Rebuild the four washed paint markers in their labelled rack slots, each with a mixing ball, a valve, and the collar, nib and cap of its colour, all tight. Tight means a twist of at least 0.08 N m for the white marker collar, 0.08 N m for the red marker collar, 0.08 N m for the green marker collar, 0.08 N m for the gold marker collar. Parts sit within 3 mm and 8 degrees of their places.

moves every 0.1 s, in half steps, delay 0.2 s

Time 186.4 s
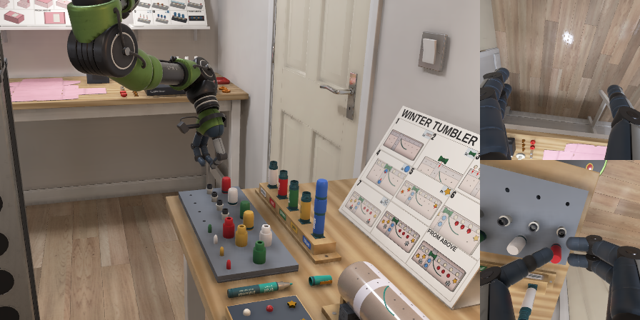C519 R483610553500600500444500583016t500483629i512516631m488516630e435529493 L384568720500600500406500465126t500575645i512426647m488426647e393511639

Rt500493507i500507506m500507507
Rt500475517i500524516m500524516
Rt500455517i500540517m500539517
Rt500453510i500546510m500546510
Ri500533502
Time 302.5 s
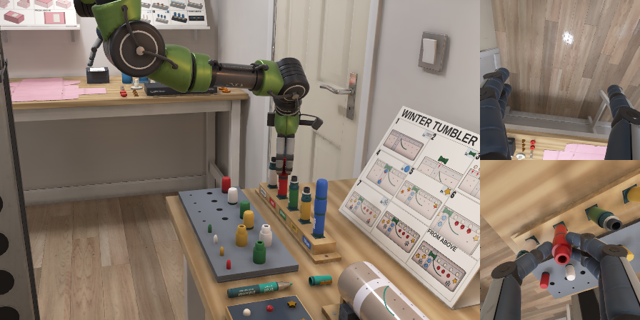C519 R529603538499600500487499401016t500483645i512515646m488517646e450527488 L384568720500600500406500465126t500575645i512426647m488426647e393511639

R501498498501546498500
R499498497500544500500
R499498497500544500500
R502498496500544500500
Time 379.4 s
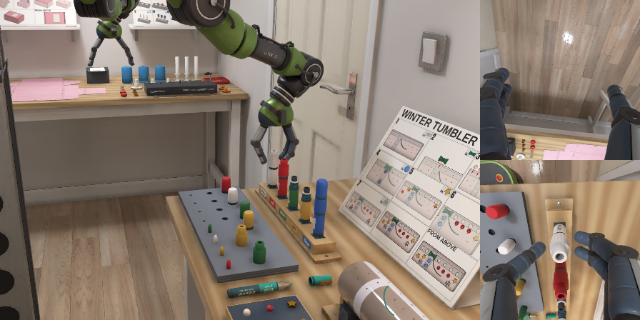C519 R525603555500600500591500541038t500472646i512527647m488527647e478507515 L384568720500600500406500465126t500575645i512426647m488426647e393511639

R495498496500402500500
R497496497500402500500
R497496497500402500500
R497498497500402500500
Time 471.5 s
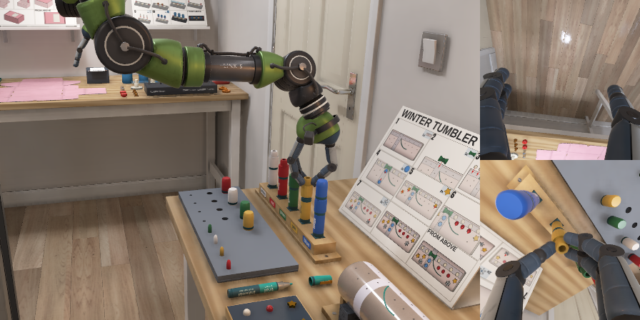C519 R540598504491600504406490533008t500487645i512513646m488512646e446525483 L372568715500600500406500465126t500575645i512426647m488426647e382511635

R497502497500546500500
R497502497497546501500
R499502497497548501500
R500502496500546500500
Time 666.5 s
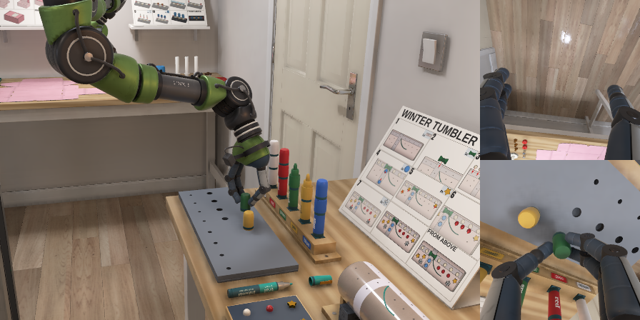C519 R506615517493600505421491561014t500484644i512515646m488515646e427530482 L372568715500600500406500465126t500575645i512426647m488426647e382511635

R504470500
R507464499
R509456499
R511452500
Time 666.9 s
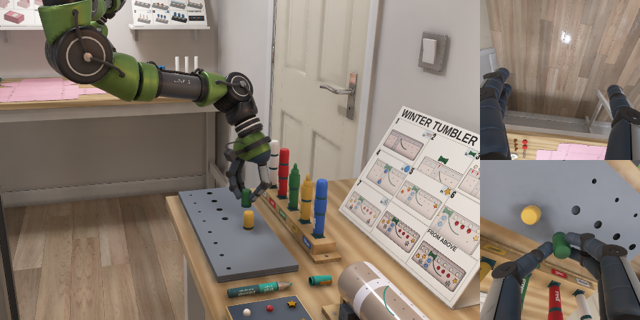C519 R507612517493600505421491561014t500484644i512515646m488515646e427530481 L372568715500600500406500465126t500575645i512426647m488426647e382511635

R515446500
R520442500502500501500
R524438499
R529436499
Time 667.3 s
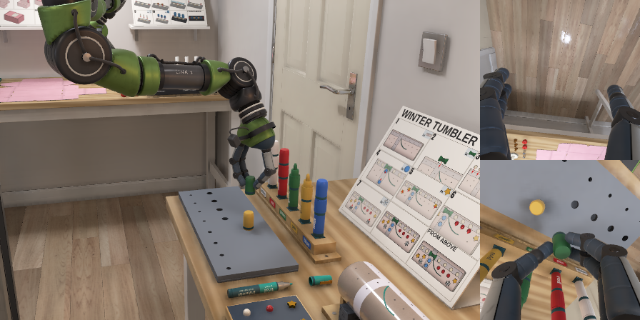C519 R509604518493600505421491561014t500484644i512515646m488515646e426530481 L372568715500600500406500465126t500575645i512426647m488426647e382511635

R532436501
R536436502
R538438503
R540440504
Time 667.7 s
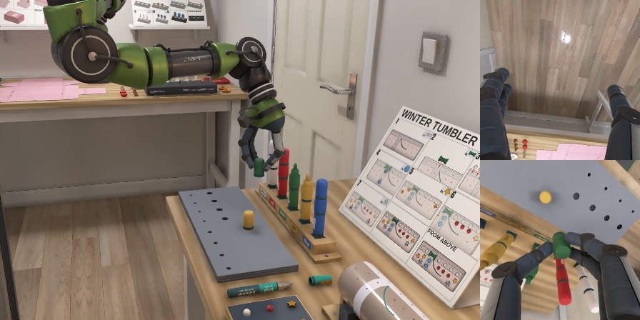C519 R514593518493600506421491561014t500484644i512515646m488515646e429529482 L372568715500600500406500465126t500575645i512426647m488426647e382511635

R547450503502500501500
R553464503
R558480503
R557494505
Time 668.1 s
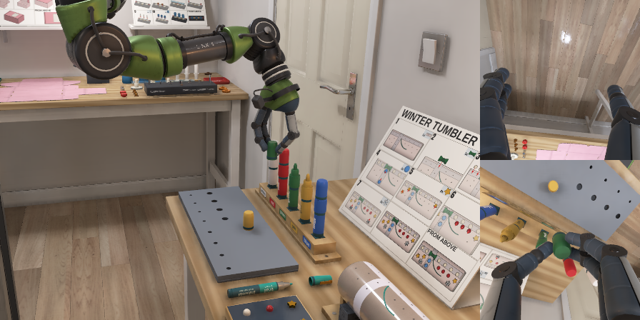C519 R522583519493600506421490561014t500484644i512515646m488515646e435528485 L372568715500600500406500465126t500575645i512426647m488426647e382511635

R552508505
R544520504
R530530502
R515534500
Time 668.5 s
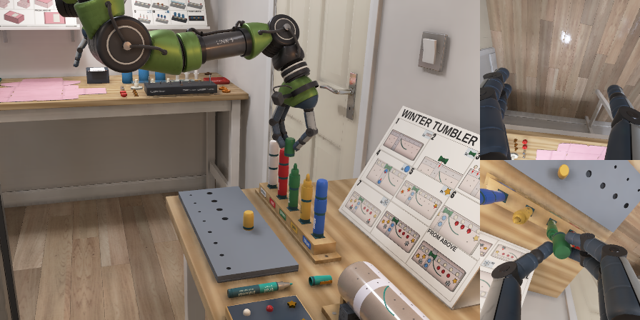C519 R532583520492599507421490560014t500484644i512515646m488515646e444525488 L372568715500600500406500465126t500575645i512426647m488426647e382511635

R505532498
R499526497
R497516497
hold
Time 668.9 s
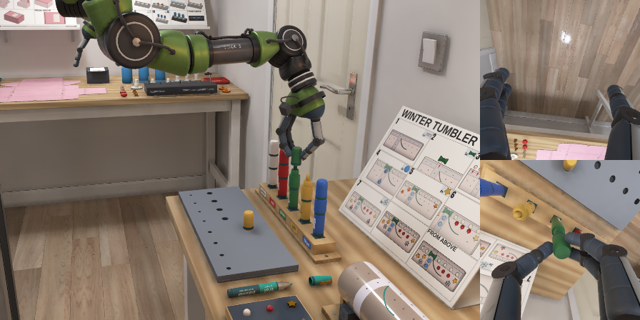C519 R535588521492599507421490560014t500484644i512515646m488515646e448524490 L372568715500600500406500465126t500575645i512426647m488426647e382511635

hold
hold
R499502497501500498500
hold
R497502497
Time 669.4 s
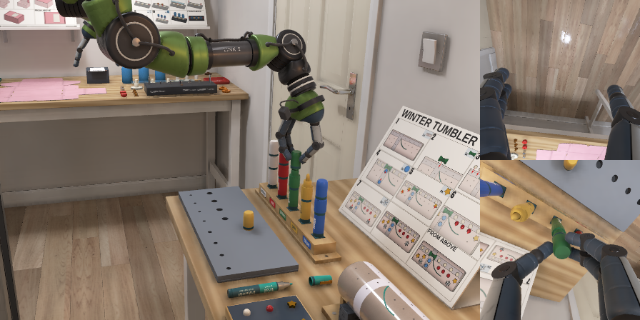C519 R535590521493600507421490560014t500484644i512515646m488515646e447524490 L372568715500600500406500465126t500575645i512426647m488426647e382511635

hold
R499504497
R499506497
R499508497
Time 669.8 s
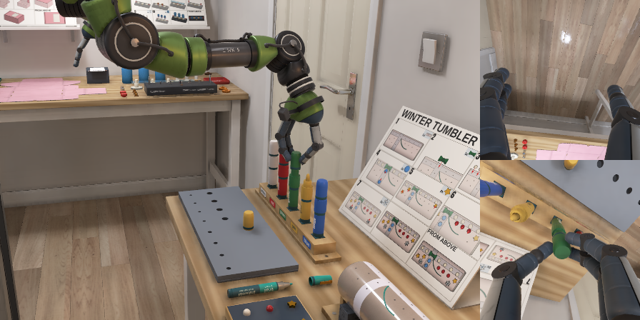C519 R535590521493600507421490560014t500484644i512515646m488515646e447524490 L372568715500600500406500465126t500575645i512426647m488426647e382511635

R497506497
R497508497
R497508497
hold
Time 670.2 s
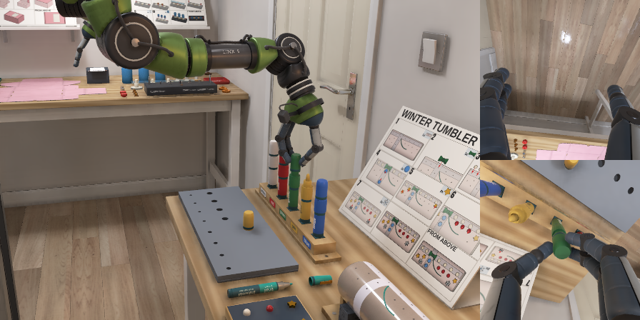C519 R535592521493600507421490561014t500484644i512515646m488515646e447524490 L372568715500600500406500465126t500575645i512426647m488426647e382511635

hold
hold
R499500497t500512496i500489497m500488496
R499502497t500516493i500487495m500486494
R499504497m500485494
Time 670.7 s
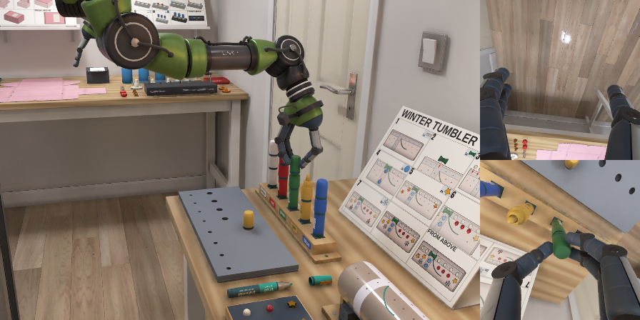C519 R534593521493600507421490560014t500484644i512515646m488515646e447524490 L372568715500600500406500465126t500575645i512426647m488426647e382511635

R502506496m500486495
R501506498t500515494
R499506497
R499506497
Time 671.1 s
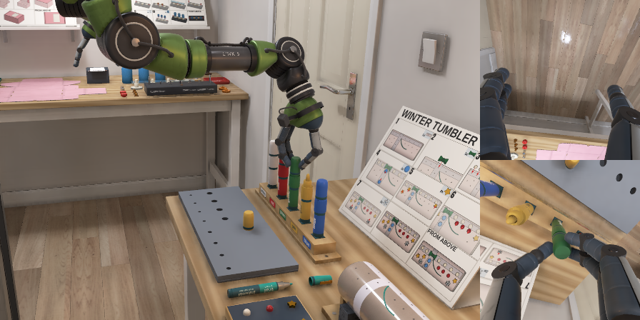C519 R535594521493600507421490560013t500484644i512515646m488515646e447524490 L372568715500600500406500465126t500575645i512426647m488426647e382511635

R497510497
R497512497
R497512497
R497512497
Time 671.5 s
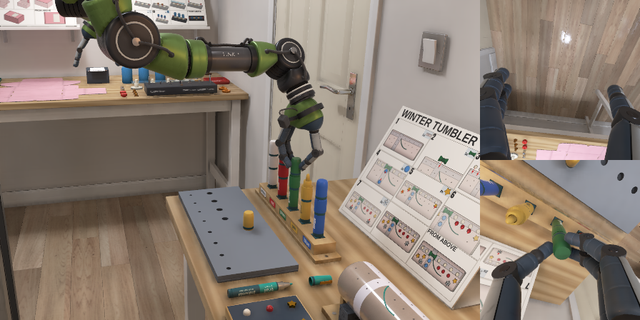C519 R535594521494600507421491560013t500484644i512514646m488515646e448524490 L372568715500600500406500465126t500575645i512426647m488426647e382511635

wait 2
R497506497
R497502497
R496498498
R496494498
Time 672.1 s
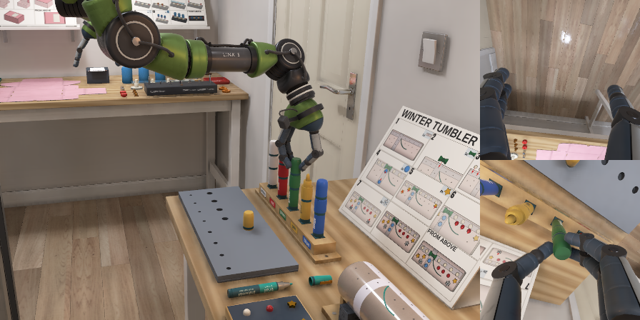C519 R535595521494600507421491560013t500484644i512514645m488515646e448524490 L372568715500600500406500465126t500575645i512426647m488426647e382511635

R496490498
R496488498
hold
hold
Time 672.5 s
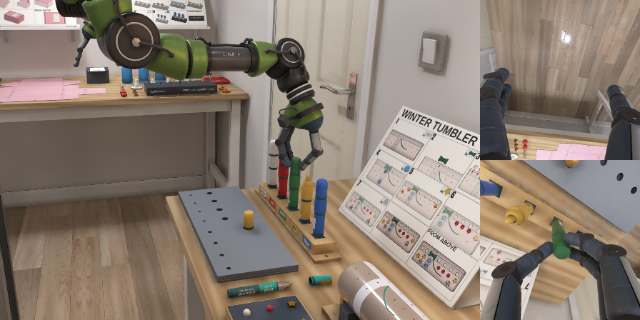C519 R535594521493600507421490560013t500484644i512514646m488515646e447524490 L372568715500600500406500465126t500575645i512426647m488426647e382511635

hold
hold
R501502498
R499504497
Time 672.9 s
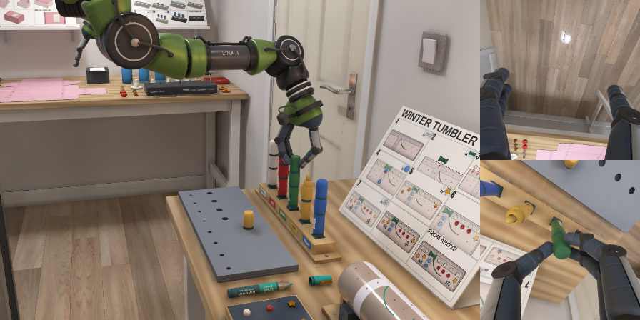C519 R534593521493600507421491560013t500484644i512514646m488515646e447524490 L372568715500600500406500465126t500575645i512426647m488426647e382511635

R499506497
R497506497t500511496i500491497m500489496
R499506497t500504499i500497499m500496499
R499502497t500499500i500501500m500501500
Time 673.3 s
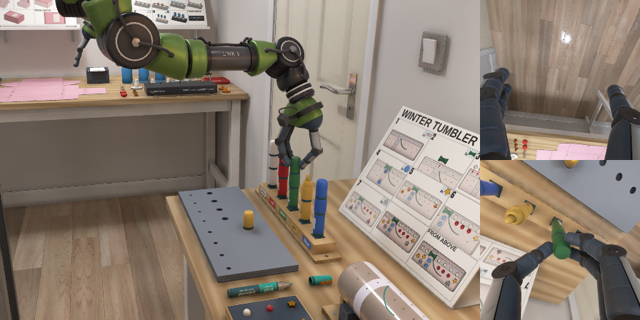C519 R534594521493600507421490560013t500484644i512514646m488515646e447524490 L372568715500600500406500465126t500575645i512426647m488426647e382511635

Rt500498500i500502500m500502500
Rt500497500i500503500m500503500
Rt500496500i500504500m500504500
Rt500493500i500507500m500508500
Rt500495500m500506500
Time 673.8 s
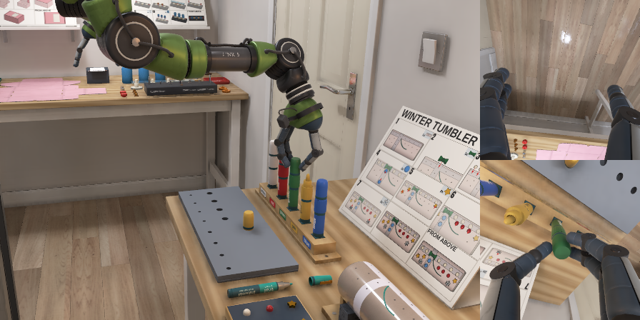C519 R534594521493600507421490560019t500481645i512517646m488517646e447524490 L372568715500600500406500465126t500575645i512426647m488426647e382511635

hold
Rt500499501
hold
hold
R499488497
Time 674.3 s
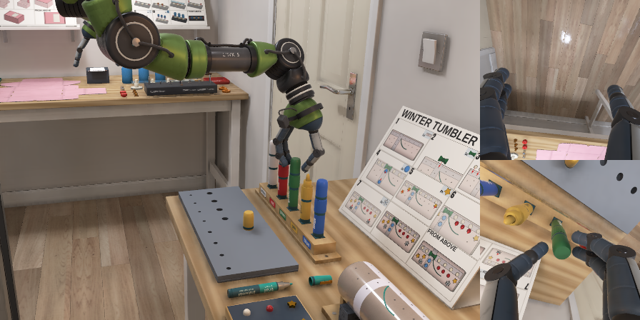C519 R534594521493600507421490560031t500475645i512524646m488524646e447524490 L372568715500600500406500465126t500575645i512426647m488426647e382511635

R499476497
R499460497
R496454494
R478460484
R460472472t500499500i500501501m500501500
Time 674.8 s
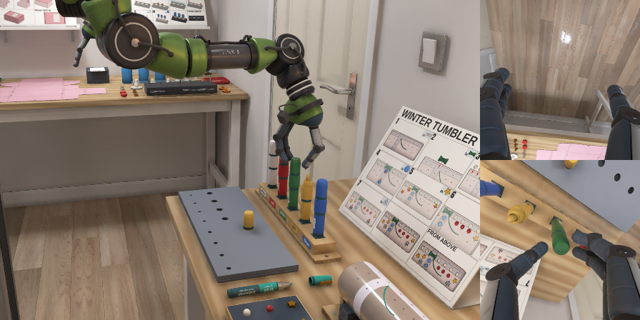C519 R534591521493600507421491560031t500475646i512524646m488524646e447524490 L372568715500600500406500465126t500575645i512426647m488426647e382511635

R440490461
R432506456498500499500
R432526456t500499500
R437544458i500501500m500501500
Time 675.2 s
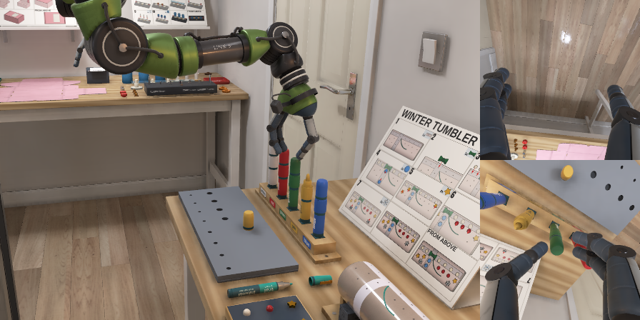C519 R529586517494600507421491560033t500475646i512525647m488524647e441526486 L372568715500600500406500465126t500575645i512426647m488426647e382511635

R446560464
R451568466
R454570470
R456568470
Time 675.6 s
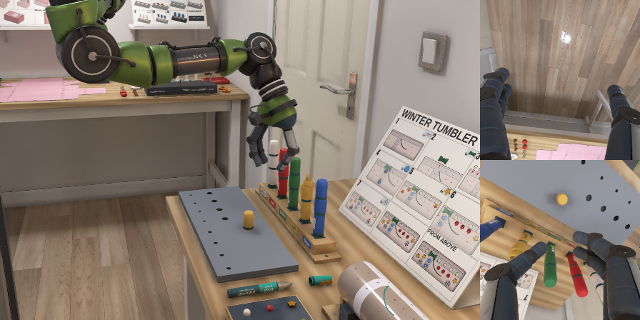C519 R518592510494600506421491561034t500474646i512525647m488525647e429529481 L372568715500600500406500465126t500575645i512426647m488426647e382511635

R459566474
R466564479
R480560487
R491556492500500500500
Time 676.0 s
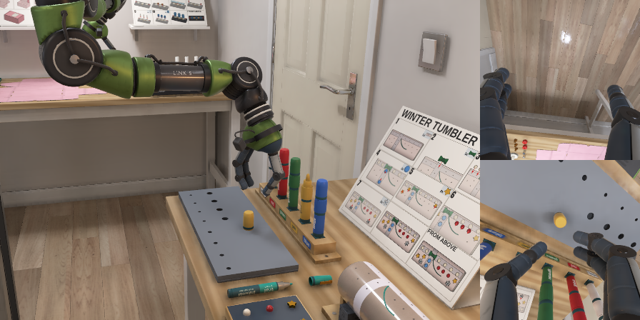C519 R511604506494600506421491561035t500474646i512526647m488525647e423530478 L372568715500600500406500465126t500575645i512426647m488426647e382511635

R498548495
R500538496
R502524496
R499510497
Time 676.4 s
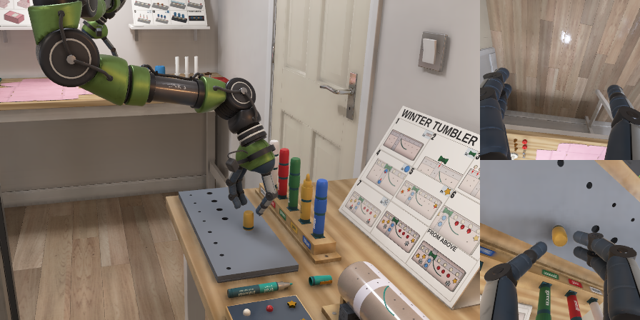C519 R508614504493600506421491561035t500474646i512526647m488525647e423530478 L372568715500600500406500465126t500575645i512426647m488426647e382511635

hold
hold
hold
R499502497i500499500m500499500
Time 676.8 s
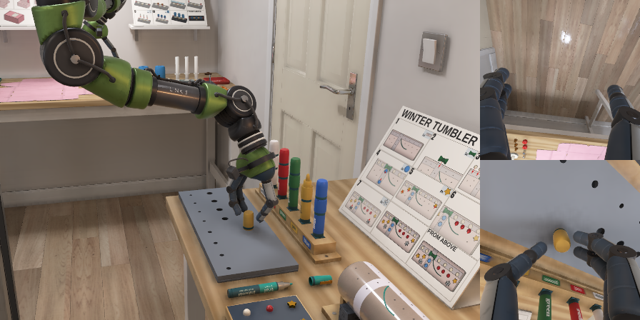C519 R508617504493600506421491561035t500474646i512526647m488525647e424530478 L372568715500600500406500465126t500575645i512426647m488426647e382511635

R499506497t500501500m500499500
R499508497t500504499i500496499m500497499
R500510496t500503500i500497500m500497500
R500510496t500504499i500496499
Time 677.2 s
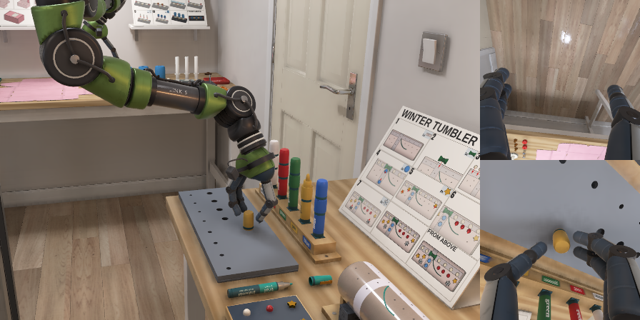C519 R508618504493600506421491561034t500474646i512525647m488525647e424530478 L372568715500600500406500465126t500575645i512426647m488426647e382511635

R500508496t500500501i500499500
R499504497t500499500
hold
hold
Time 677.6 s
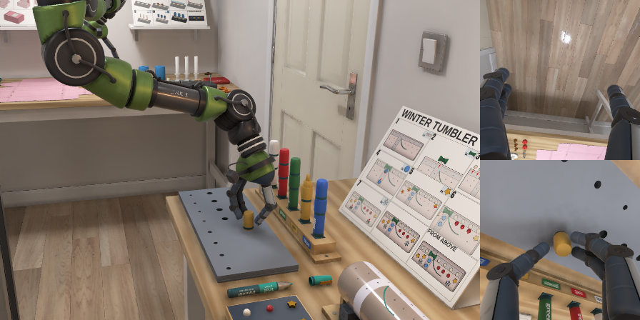C519 R508620504493600506421491561027t500477645i512522646m488522646e425530479 L372568715500600500406500465126t500575645i512426647m488426647e382511635

Rt500505500i500495500m500495500
Rt500505500
Rm500495500
Rt500505500i500495500m500495500
Rt500502499i500498499m500498499
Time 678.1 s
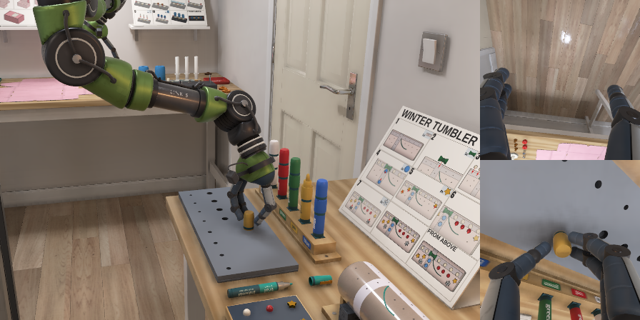C519 R508620504494600506421491561021t500480645i512518647m488519647e425530479 L372568715500600500406500465126t500575645i512426647m488426647e382511635

Rt500507498i500495499m500495499
Rt500511496i500492497m500492497
Rt500512495i500491497m500491497
Rt500512496i500490497m500491497
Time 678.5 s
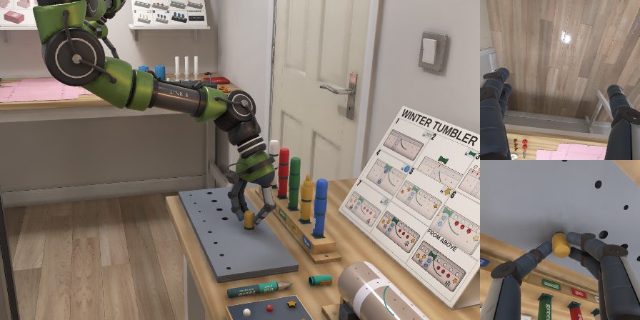C519 R508620504494600506421491561016t500483645i512516646m488516646e425530479 L372568715500600500406500465126t500575645i512426647m488426647e382511635

Rt500511496m500491497
hold
Rt500510496i500490496
hold
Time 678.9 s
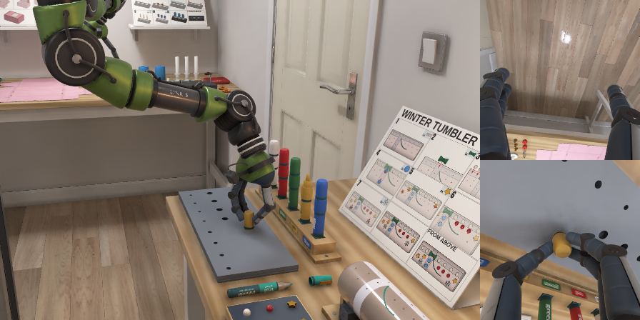C519 R508620504494600506421491561014t500484644i512516646m488515646e425530479 L372568715500600500406500465126t500575645i512426647m488426647e382511635

hold
R499494497
R497486497
R497480497
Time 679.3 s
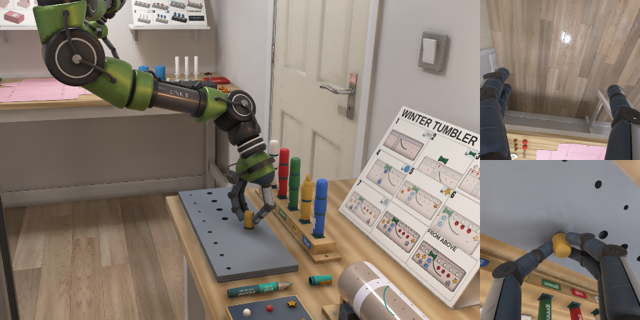C519 R508620504494600506421491561014t500484644i512516646m488515646e425530479 L372568715500600500406500465126t500575645i512426647m488426647e382511635

R497478497
R499480497
R499482497
hold
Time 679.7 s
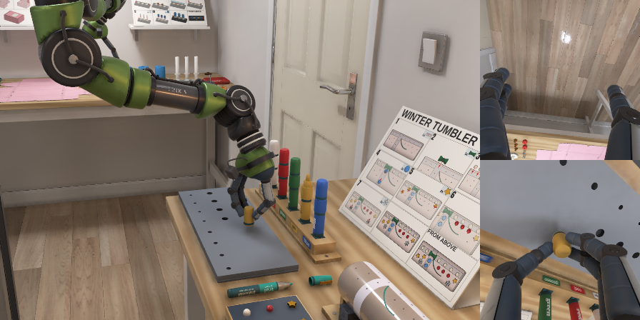C519 R508617503494600506421491561014t500484644i512516646m488515646e423530478 L372568715500600500406500465126t500575645i512426647m488426647e382511635

hold
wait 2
R501492498
R503484499
R505474498
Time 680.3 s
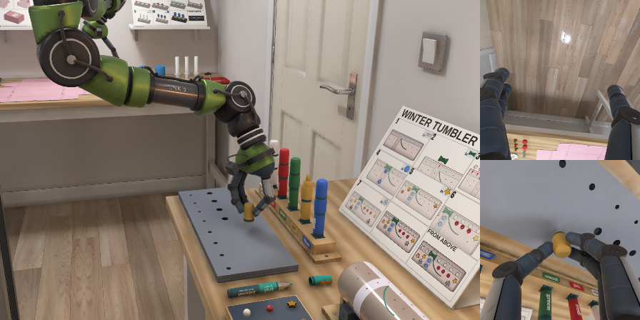C519 R508615503494600506421491561014t500484644i512516646m488515646e423530478 L372568715500600500406500465126t500575645i512426647m488426647e382511635

R505466498
R508460497
R512454498
R517450496
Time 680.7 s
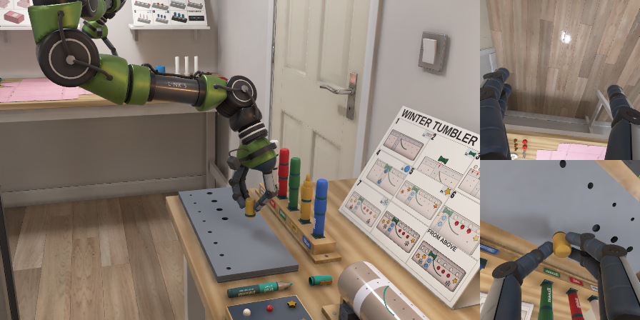C519 R509611504494600506421491561014t500484644i512516646m488515646e422530478 L372568715500600500406500465126t500575645i512426647m488426647e382511635

R521448496502500501500
R528448497
R531448498502500501500
R536446498
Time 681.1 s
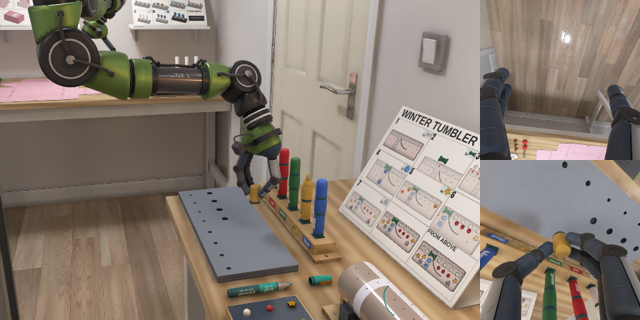C519 R512603503494600506421491561014t500484644i512516646m488515646e423530478 L372568715500600500406500465126t500575645i512426647m488426647e382511635

R536444498502500501500
R538442497503500499500
R537442496503500499500
R538446499
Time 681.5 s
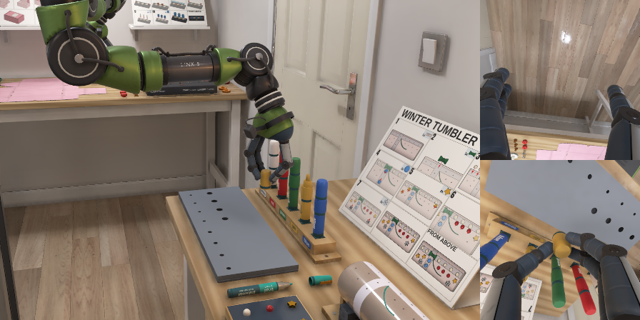C519 R517594504493600507421490560014t500484644i512516646m488515646e427530479 L372568715500600500406500465126t500575645i512426647m488426647e382511635

R541450500502500501500
R548462501502500501500
R555472499
R557486498
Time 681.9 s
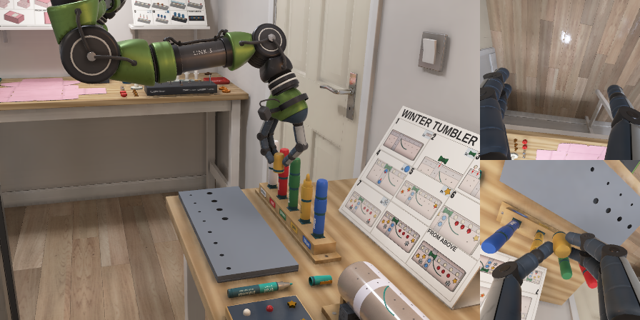C519 R524584504493599508421490560014t500484644i512516646m488515646e433529481 L372568715500600500406500465126t500575645i512426647m488426647e382511635

R555498498
R546514498
R536526498
R520532498
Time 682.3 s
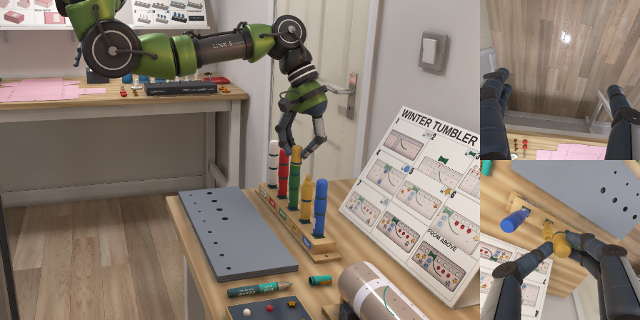C519 R534581504493599509421489560014t500484644i512516646m488515646e442527483 L372568715500600500406500465126t500575645i512426647m488426647e382511635

R510534498
R502530496
R499524497
R499514497
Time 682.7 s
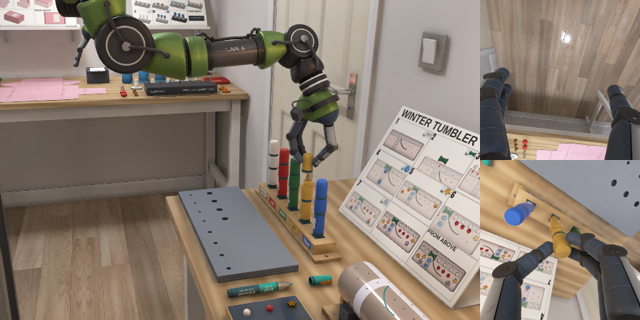C519 R539586504493599509421489560014t500484644i512516646m488515646e447525484 L372568715500600500406500465126t500575645i512426647m488426647e382511635

hold
hold
hold
R499502497
